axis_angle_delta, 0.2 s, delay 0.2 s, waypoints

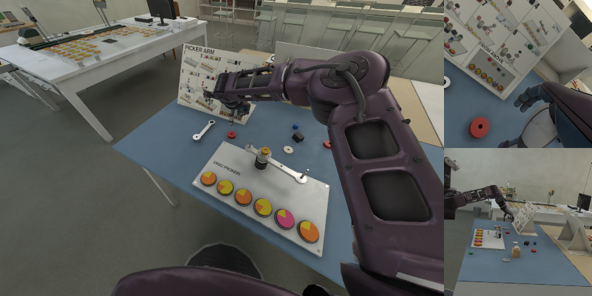R 601 47 122, -1 -1 -100, 92 -38 -1, 54, tips 12 6 105, 20 73 105, 5 73 105, -8 34 55, -18 33 50. Base. Camera 127 14 512, 62 12 -78, 19 -98 0

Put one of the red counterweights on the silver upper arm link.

position: 1.5 1.5 -5.8; rotation: 0.02 -0.01 1.00 20.8; thumb: 0.0 0.0 0.0; index: 0.0 0.0 0.0; middle: 0.0 0.0 0.0; ring: 0.0 0.0 -0.1; little: 0.0 0.0 0.0
base: -0.1 0.0 0.0
